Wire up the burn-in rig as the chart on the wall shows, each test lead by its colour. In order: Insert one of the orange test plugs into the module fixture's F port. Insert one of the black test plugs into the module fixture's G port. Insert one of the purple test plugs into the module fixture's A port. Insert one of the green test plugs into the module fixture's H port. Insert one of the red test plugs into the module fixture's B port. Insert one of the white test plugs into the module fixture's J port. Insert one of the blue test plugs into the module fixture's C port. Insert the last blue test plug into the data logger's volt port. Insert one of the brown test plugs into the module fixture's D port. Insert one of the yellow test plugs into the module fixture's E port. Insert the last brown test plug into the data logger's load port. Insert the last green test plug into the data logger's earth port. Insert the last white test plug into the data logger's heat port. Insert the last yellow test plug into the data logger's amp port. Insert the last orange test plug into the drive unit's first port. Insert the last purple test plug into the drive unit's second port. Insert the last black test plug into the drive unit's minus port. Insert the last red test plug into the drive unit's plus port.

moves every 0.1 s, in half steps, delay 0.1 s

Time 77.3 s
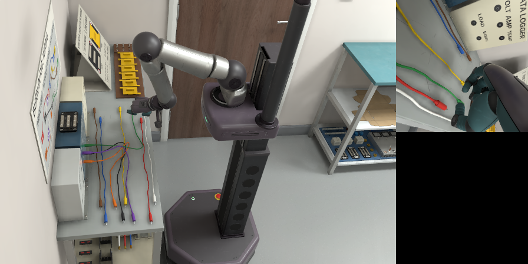C543 R466810603493583555400495494011t517529607i518566608m507543574r490540566l479539560e477686550

R515546514
R509528508507488497500
R505510503503496499500
hold
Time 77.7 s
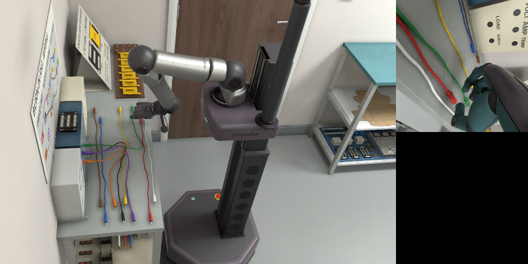C543 R468817605489579560401499483011t517529607i518566608m507543574r490540566l479539560e474698548

hold
hold
R494516501t500502500i500499500
R490530501t501504498i501496498r500500499l500500499
R490540501500498500500t500502500i500497500r499500500l501500500
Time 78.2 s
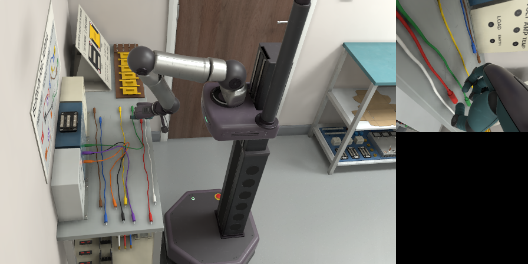C543 R468818606489579560401500483010t517529607i518565608m507543574r490540566l479539560e474699548

R494538501t501505498i501495498m500500499r500500499l500500499
R497526501t500500501i500500501m500500501r500500501l500500501
R502514501500500500500t500503499i500496499m500500499r500500499l500500499
Rt500498501i499502501m500500501r500500501l501500500
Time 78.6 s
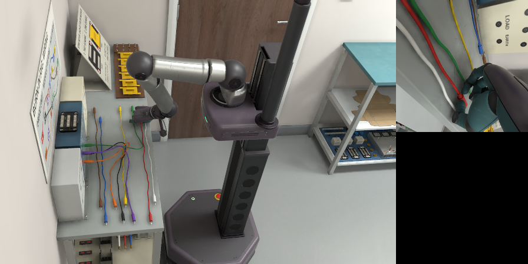C543 R467823606489579560402500482004t518533605i519561606m507543573r490540565l479539559e472705548

Ri499502502
Rt500497502i499503502l500500501
Ri499503502
Rt500503502i500498502
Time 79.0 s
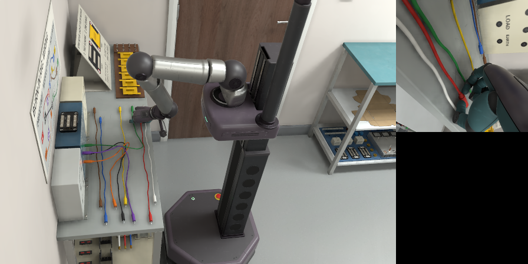C543 R467824606489579561402500482004t517533605i518560606m507543574r490540566l479539560e472705548

Rt500503501i500497502
hold
Rt501499500i500496501
Rt501501499i500499500l500500499
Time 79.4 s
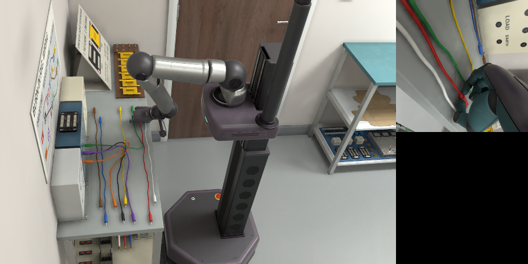C543 R467823605489579560402499482002t516535606i518559607m507543574r490540566l479539560e472705548

Rt502505497i501495498m500500498r500500497l500500498
Rt502509496i502492496m500500497l501500497
Rt502509496m500500497r500500497
Rm500500497r500500497l501501497
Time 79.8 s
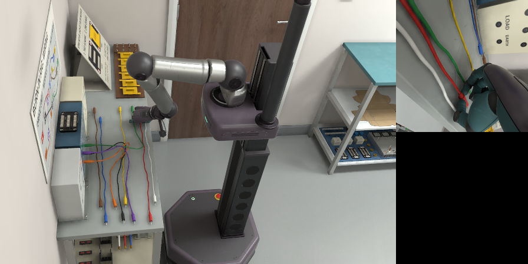C543 R466824606489579560402499482001t517535605i519558607m507543572r490540564l479539558e472705548

Rt501508496m500500497r500500497
Rm500500497r500500497l500500498
Rm500500497r500500497l500500498
hold
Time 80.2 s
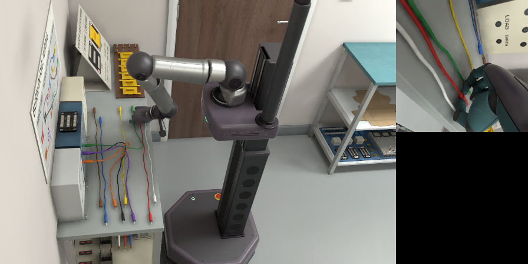C543 R466823606489579560402499482000t518535606i519558607m507543569r490540561l479540555e472705548

Rm500500497r500501497l500501498
hold
R506504499
R506488499498492499500m500501498r499501499l500501499
R503470495498484499500
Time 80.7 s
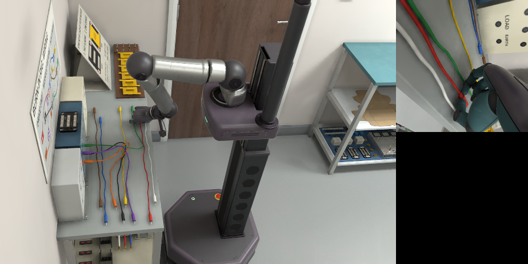C543 R466823606489579560402499482000t518535606i519558607m507543565r490541557l478541552e472705548

R499442487496472502500
R494418477495464504500t501506497i500494497m500501499r500502499l500500499
R493406464492456504500t500503499i499496499
R491402456492452504500t501504498i500496498
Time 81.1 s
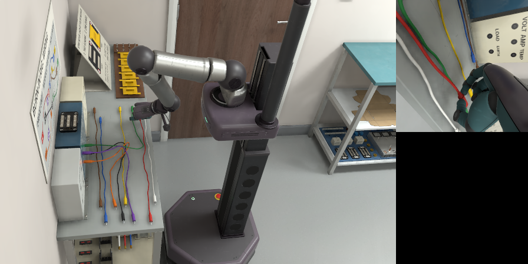C543 R466815603479580557405498468001t517535606i519558607m507545563r490543556l478542551e473699549

R489406447492450504500t501505498i501495498
R483414441492450504500t501506497i501494497
R481426435491450503500t500507496i501493496
R478438428489448505500t501508496
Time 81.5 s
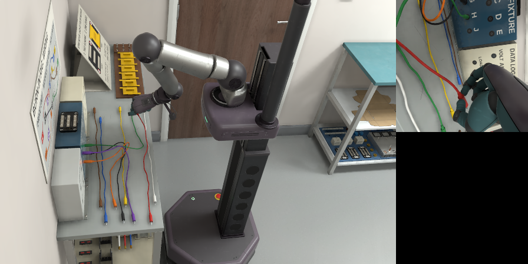C543 R463800594464581546417494444002t518535606i518558608m507545563r490543556l478541551e478686549

R473450420489448505500t501509495i502492495
R472460415489448505500
R469472408491448506500t501510495i502491495
R465480403492448504500
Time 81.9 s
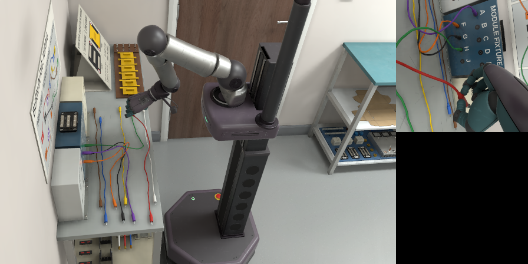C543 R458793581451582530436489424002t517535606i519558607m507545563r490543556l478541551e482677547

R463490399492448504500t501508496i501492496e513494470
R463494397491448503500i500493497e509500468
R463496397489450505500t500506497i500494497
R463498397489450505500t500504498i500496498
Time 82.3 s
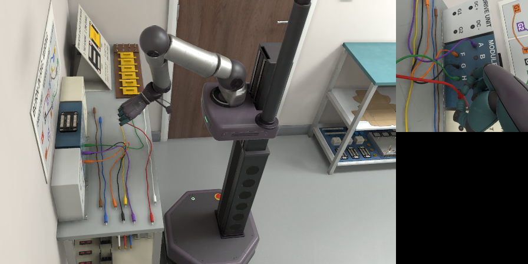C543 R452791566444582514457485411002t517535606i519558608m507545563r490543556l478541551e484675542

R462498398491448506500
R460498400491448506500m500500501
R461500403491448506500r500500501l501500501
R459500406491450503500t501505498i501495498
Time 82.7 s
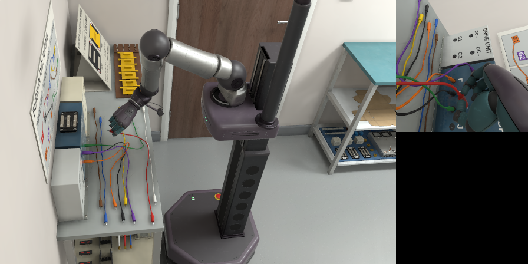C543 R445791547441580491487479403002t517535606i518558608m507545563r490543556l478541551e485677539

R448500416492452504500i501496498
R436498427492456504500e489532488
R431498445493466503500e486534493
R438498464496476502500t501506497i501495497r500500499
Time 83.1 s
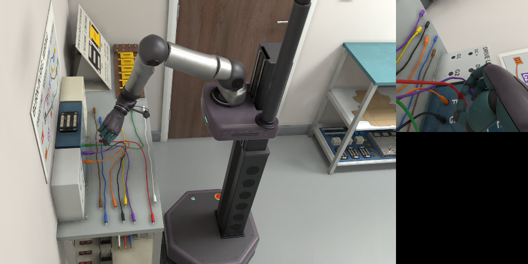C543 R438791534443578475509476403002t517535606i519558608m507545564r490543557l478541552e484680536

R457498481t501507497i501494497m500500499l500500499
Rt500504498i500496498
R491498499
Rm500500501
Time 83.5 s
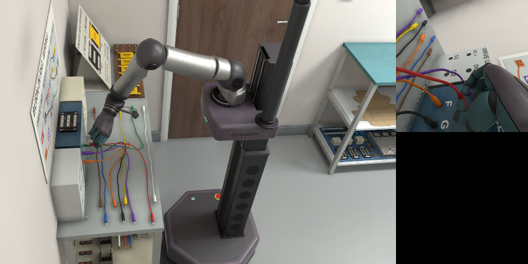C543 R429791529446577468520474405002t517535606i518558608m507545563r490543556l478541551e482684536

Ri501496498l500500501
hold
hold
R498498503499500497500
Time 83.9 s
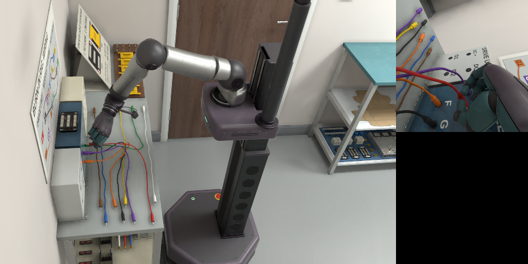C543 R429791529445577468520474405002t517535606i519558608m507545564r490543556l478541551e482684536

R493498503500500493500
R489500502
R489500502
R490500501
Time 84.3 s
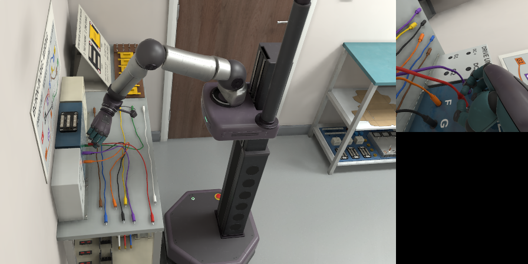C543 R428791529448579468519474405002t517535606i519558608m507545564r490543556l478542552e482684536

R490498501
R493498500
R493498500
hold
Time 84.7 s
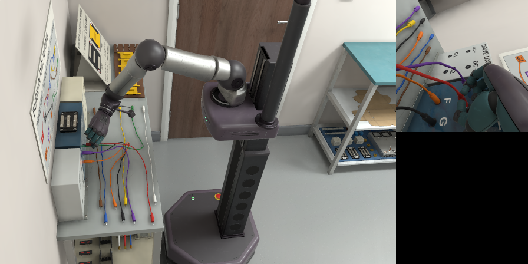C543 R426791529448579468519474405002t517535606i519558608m507545564r490543556l478542552e482685536

hold
hold
R499498502t501506497i501495497r500500501l501500500
R497498501t501509496i501492496
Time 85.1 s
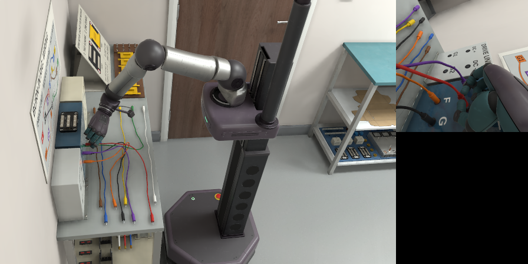C543 R426791529448579468519474405002t517535606i519558608m507545564r490543556l478542552e482685536

R496498499t501510495i501491495
R493498500t501511494i502490494m500500499r500500499
R491498499t501513493i502488493
R490498501t502515492i503486492
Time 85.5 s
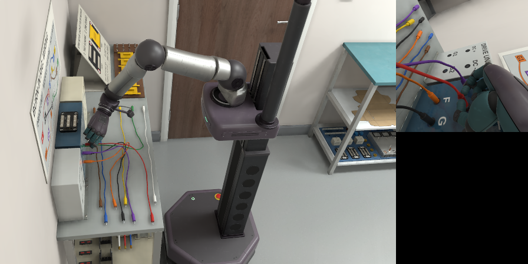C543 R425791529448579468519474405001t518535606i519557608m507545563r490543556l478542552e482685536

R488498500t501517490i503485491
Rt502519488i504483489l500500499
R493498500t502521487i504481488
hold
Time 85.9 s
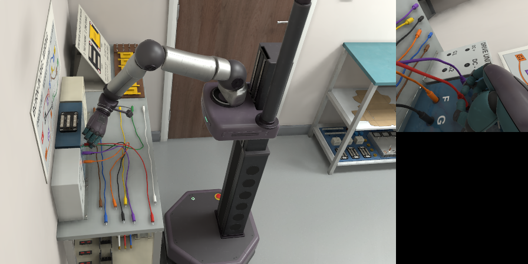C543 R424791529448579468519474405001t518535606i519558608m507545563r490543556l478541551e481685537

hold
R499498502t501516490i503485491
R501498503t500506497i501495497
R503498502t500499500i500501500
R505498503501502503500t500497500i500503500
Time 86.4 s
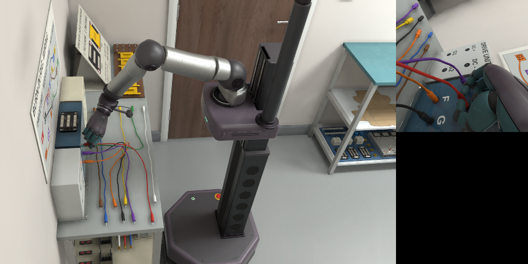C543 R424791529448579468519474405002t518535606i519557608m507545563r490543556l478541551e481685537

R509500504497504515500t500496500
R517500504495510530500
R522502503491512542500t500499500i499502500m500499504r500498502l500500502
R524502504490514548500t500501500m500498507r500498506l500499503
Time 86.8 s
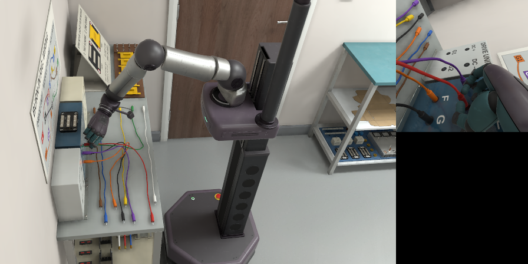C543 R425791529443575468519474405006t518532606i519560608m507545563r490543556l478541551e481685537

R524502504491516549500t500501500m500498507r500500505l501498506
R521502504491516549500m499500506r500499503l500499503
R515502503493512536500m499501504r500500502l500500502
Rm500500502r500500502l500500502
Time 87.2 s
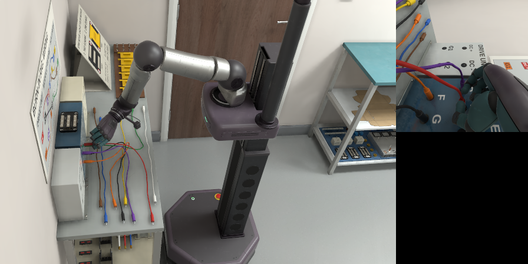C543 R427791529425559470518474405005t518532606i518562608m507543570r490541561l478540555e480688538

R505500503499502509500m500500502r500500502
Rr500500502
Rr500500502l500500502
R502498501
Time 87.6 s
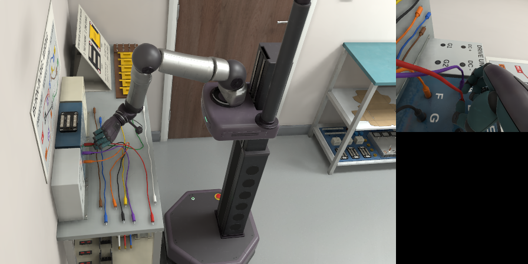C543 R428791529417548472518474405006t518532606i518562608m506543574r490541564l478540558e479690538

Rr500499501l501500501
Rr500499501
hold
R503498499
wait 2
R502498501t500505500i501495500
hold
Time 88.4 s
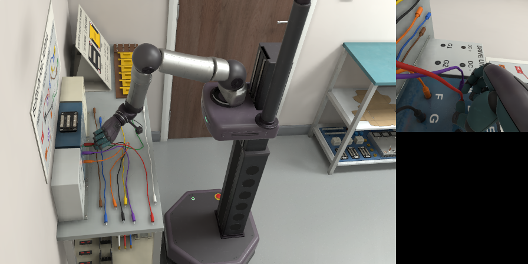C543 R428790529417548472518475405006t518532606i518562608m506543574r490540566l479540559e479690538

Ri501495500
Ri500498500
hold
Rt500501498i500496498m500500499r500500499
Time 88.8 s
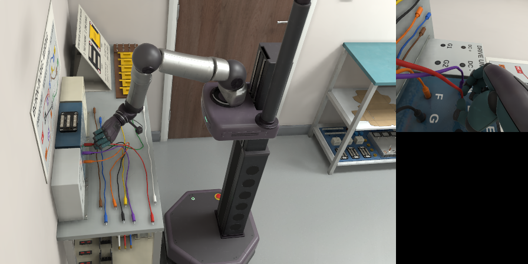C543 R428790529417548472518475405000t518537606i519557608m506543574r490540566l479540559e479690538

R499498502t501506496i502491495m500500497r500500497l500500498
R494498501t501509494i502489494m500500497e501506496
R488498500t499501501i499502501m500500502r500500501l500499501
R484498499m500500502l500500502
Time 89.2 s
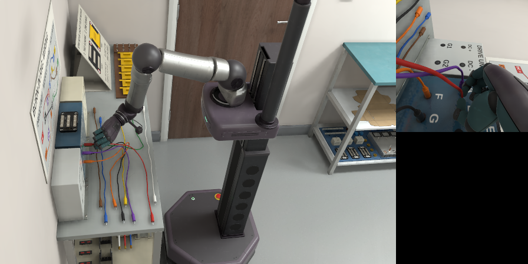C543 R428790529417549471518474405000t518537606i519555607m506543571r490540563l479540558e479690538

R478498497m500500502l500500502
R481498497i500501501
R479496496
R474496495t499499501i500499500
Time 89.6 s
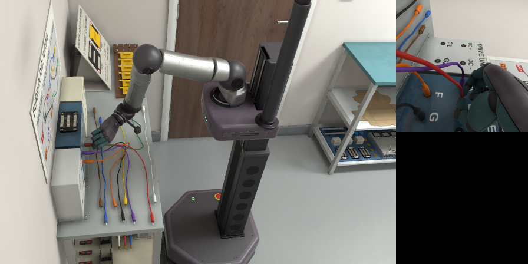C543 R426790529418549471518474405000t518538605i519557608m506543574r490540566l479539560e479690538

R472496496t499502500i500497499m500500499r500500499l500500499
Rt500505498i501494497m500500497r500500497l500500497
R476498496t500510497i501490496l501500497
Rt500512496i502489495m500500497r500500497
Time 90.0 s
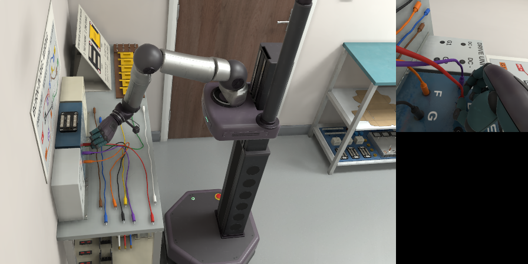C543 R425790529418549471518474405000t519537604i519557606m506543572r490540564l478539558e479690538

Rt500513495i502488495m500500497r500500497l501501498
Ri502488494m500500497l500500498
Rt500512495m500500497r500500497l500500498
Rt499511495i499489494l500500498
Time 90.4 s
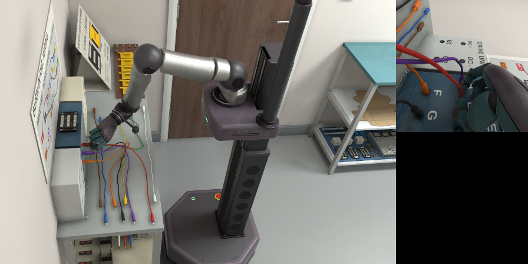C543 R424790529417549472518474405000t520538604i522556607m506543568r491540561l479540555e479690538

R491500496t498506498i497493496m500500501r499500500l500500501
R493500496499500497500t499497502i498501499m500500505r500500502l501499502
R497500498503496485500t499492503i499508501m500500503r500501505l500499505
R500500500505492470500i498510502m500500502
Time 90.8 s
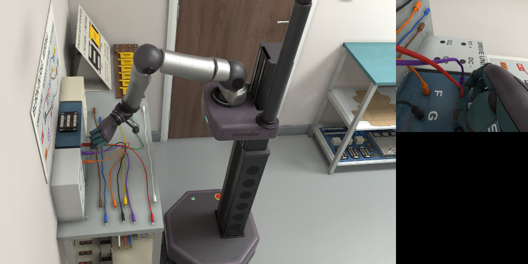C543 R425790529418549472518474405000t519537604i519556606m506543569r490540560l479539555e479690538

R503498499509488458500t498490505m500500504r499501503
R505494503509488453500t498492503i499503500r500500502l500500501
R516480508503496459500t499498500
R529466510498506467500t500501499i500499500r500500501
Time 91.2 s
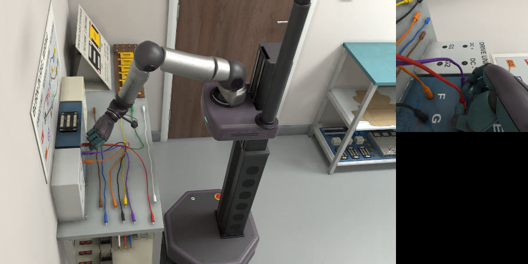C543 R425791528430564470518474405013t517527608i517566608m506543574r490541565l478539559e481686537

R544456505491518470500t500502499
R558456495488524468500
R570466481486530467500
R576480471484532466500e538450482
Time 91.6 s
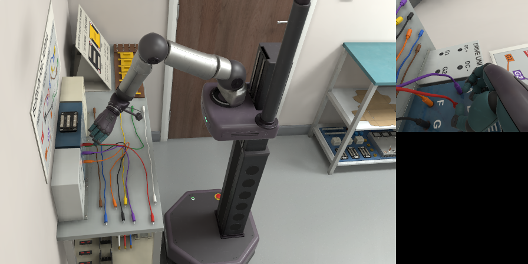C543 R431786529440575471507469405011t517528607i517565608m506543574r490540566l478539559e485678537

R580488462484532466500
R582494458484532463500
R585496455484532463500
R586496456484534463500
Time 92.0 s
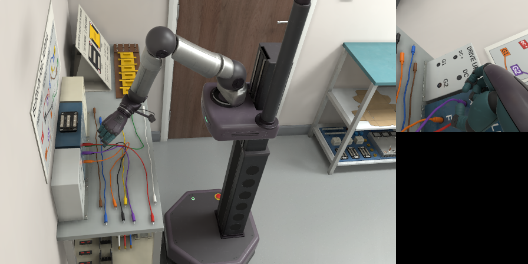C543 R441784524449582474487463408011t517528606i517565608m506543574r490540566l478539559e491670535

R587496454485532464500
R588498453485532464500
R588498453484532466500
R587500454483534465500
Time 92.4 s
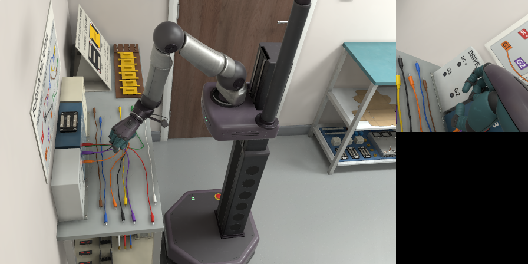C543 R457784516463589474460460417011t517528606i517565608m506543574r490540566l478539559e497664533

R586504456484534463500
R584510459484532463500
R581518460485532464500e518500473
R577526462485532464500e511510469
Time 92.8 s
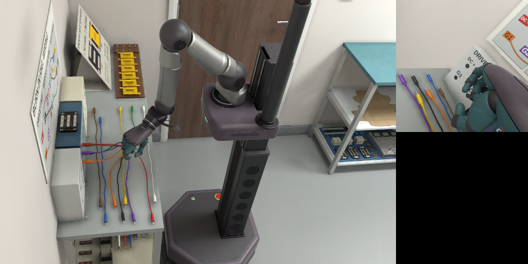C543 R470784508476593472439463430011t517528606i517565608m506543574r490540566l478539559e501661530

R572534463485532464500e502522468
R567544467484532463500e490534467
R559554472483534465500e479550467
R555564474484534466500e469564468
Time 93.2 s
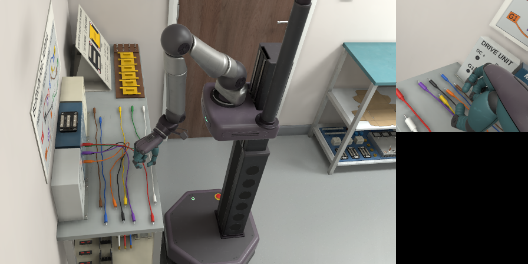C543 R482789502489594467421472445011t517528606i517565608m506543574r490540566l478539559e502663526

R550574475484534466500e460578469
R546584477484532466500e454588472
R543592482485532464500e450598477
R539596485484530466500e450604482
